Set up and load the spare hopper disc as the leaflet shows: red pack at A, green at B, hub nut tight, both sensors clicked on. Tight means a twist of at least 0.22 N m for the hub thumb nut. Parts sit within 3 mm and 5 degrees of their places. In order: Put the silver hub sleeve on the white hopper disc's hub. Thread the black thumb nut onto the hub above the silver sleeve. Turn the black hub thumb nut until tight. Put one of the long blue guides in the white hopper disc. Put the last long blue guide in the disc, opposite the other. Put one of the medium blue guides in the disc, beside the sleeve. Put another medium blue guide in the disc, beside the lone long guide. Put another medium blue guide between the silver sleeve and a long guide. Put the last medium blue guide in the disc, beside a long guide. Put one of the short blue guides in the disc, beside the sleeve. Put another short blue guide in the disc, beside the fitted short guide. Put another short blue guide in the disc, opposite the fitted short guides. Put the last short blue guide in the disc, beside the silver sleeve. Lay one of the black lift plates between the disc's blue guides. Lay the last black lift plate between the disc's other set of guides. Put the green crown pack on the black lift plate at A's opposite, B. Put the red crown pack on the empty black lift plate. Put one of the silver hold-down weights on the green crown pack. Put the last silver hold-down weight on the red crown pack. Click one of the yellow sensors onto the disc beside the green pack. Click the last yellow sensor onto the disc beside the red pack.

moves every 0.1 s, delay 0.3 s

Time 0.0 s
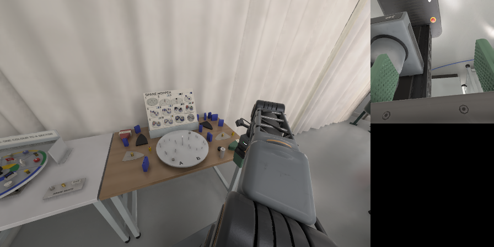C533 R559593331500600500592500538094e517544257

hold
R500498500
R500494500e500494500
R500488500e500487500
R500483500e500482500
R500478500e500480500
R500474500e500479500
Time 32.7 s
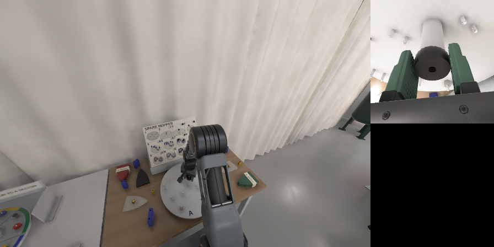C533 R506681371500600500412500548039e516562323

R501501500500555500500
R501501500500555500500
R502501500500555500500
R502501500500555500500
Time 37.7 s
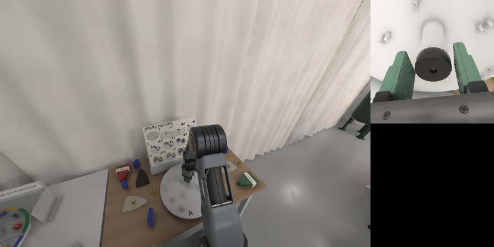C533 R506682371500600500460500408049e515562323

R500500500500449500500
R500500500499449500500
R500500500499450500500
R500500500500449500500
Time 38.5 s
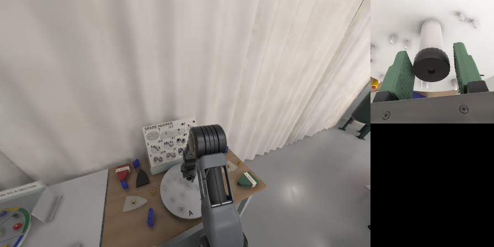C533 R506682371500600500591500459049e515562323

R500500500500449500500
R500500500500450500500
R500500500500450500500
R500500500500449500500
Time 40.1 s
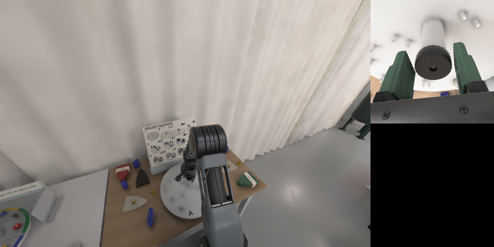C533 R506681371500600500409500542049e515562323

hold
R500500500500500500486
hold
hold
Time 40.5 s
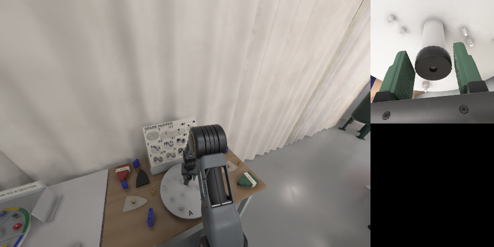C533 R506681371500600500400500502049e515562323

hold
hold
hold
R501500500500507500500
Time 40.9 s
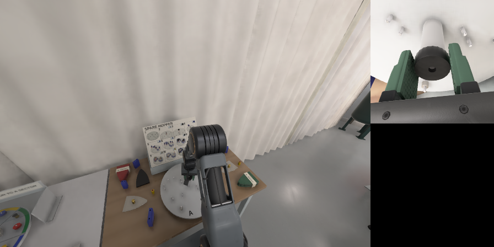C533 R506681371500600500400500502039e515562323

R501500500500528500500
R501500500500547500500
R501500500500554500500
R501500500500555500500
R501501500500555500500
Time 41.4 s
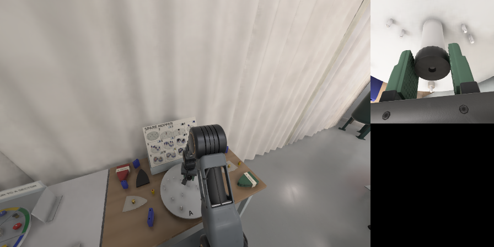C533 R505681371500600500402500520039e515562323

R501501500500555500500
R501501500500555499500
R501501500500555499500
R501501500500555500500
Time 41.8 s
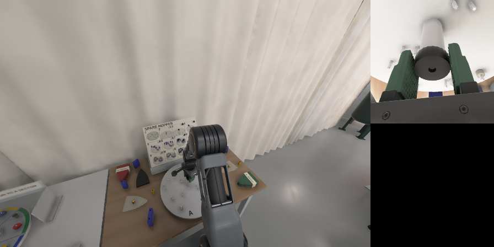C533 R505681371500600500449500586039e515562323

R501501500500555500500
R501501500500554500500
R501501500500555500500
R501501500500555500500
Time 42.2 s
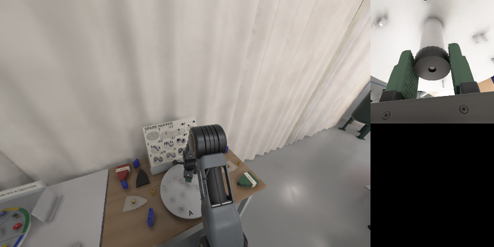C533 R506681371500600500530500595039e515562323

R501501500500554500500
R501501500500555500500
R501501500500555500500
R501501500500555500500
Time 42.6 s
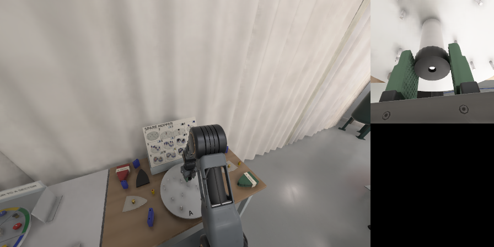C533 R506682371500600500591500542039e515562323

R501501500500555500500
R501501500500555500500
R501501500499554500500
R501501500499555500500
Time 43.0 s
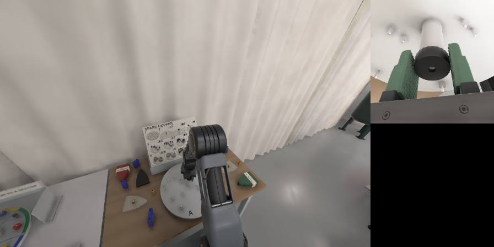C533 R506682371500600500592500461039e515562323

R501501500500555500500
R502501500500554499500
R502501500500554499500
R502501500500555500500
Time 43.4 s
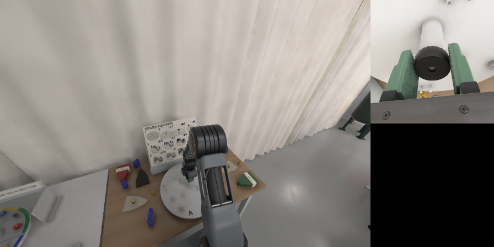C533 R506682371499600500532500405039e515562323

R502501500500555500500
R502501500500554500500
R502501500500548500500
R502501500500527500500
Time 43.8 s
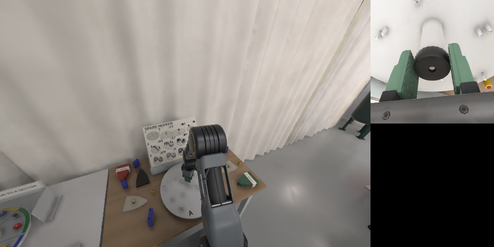C533 R506682371500600500451500413039e515562323

hold
hold
R500500500
hold
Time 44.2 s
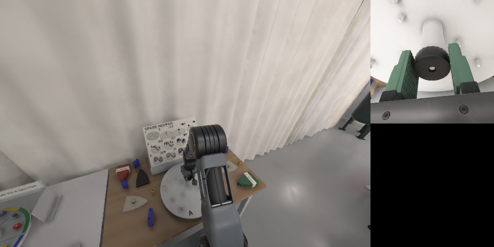C533 R506682371500600500408500460039e516562323

hold
R501500500
hold
R501500500500500500514
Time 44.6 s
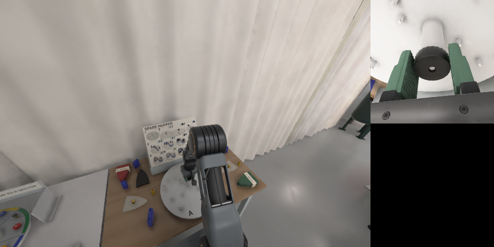C533 R505682371500600500408500460039e515562323

R501500500500500500510
hold
hold
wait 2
R500500500500488500500
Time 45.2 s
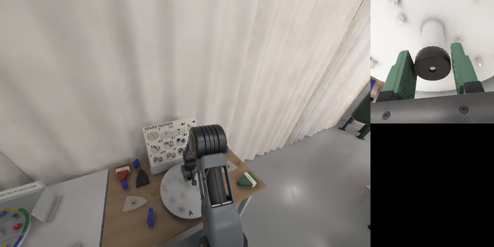C533 R506682371500600500408500461048e515562323

R501501500500466500500
R501501500500451500500
R501500501500446500500
R500500501500446500500
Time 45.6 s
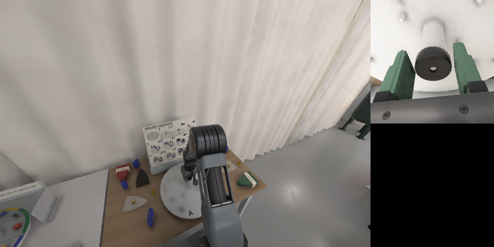C533 R506682371500600500415500447049e515562323

R500500500500446500500
R500500500500446500500
R500500500500445500500
R500500500500445500500
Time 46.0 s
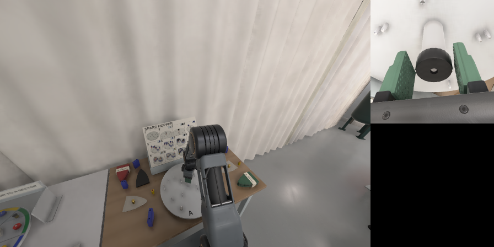C533 R506682371500600500481500402049e515563323

R500499500500446500500
R500499499500447500500
R500500499500446500500
R500501500500446500500
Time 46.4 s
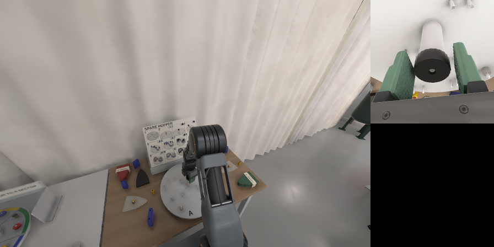C533 R506682371500600500560500420049e515563323

R500500500500446500500
R500500500500445500500
R500500500500446500500
R500501500500446500500
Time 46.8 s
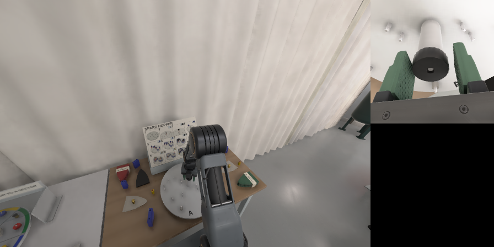C533 R506682371500600500600500491049e515562323

R500500500500446500500
R500500500500446500500
R500499500500445500500
R500500500500445500500
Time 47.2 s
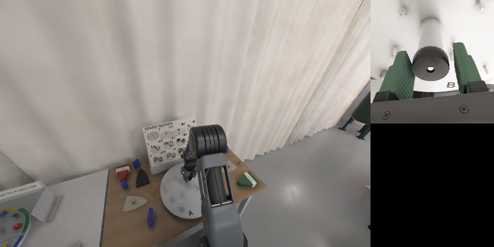C533 R506682371500600500574500568049e515563323

R500500501500446500500
R500500501500446500500
R500500500500446500500
R500500500500446500500
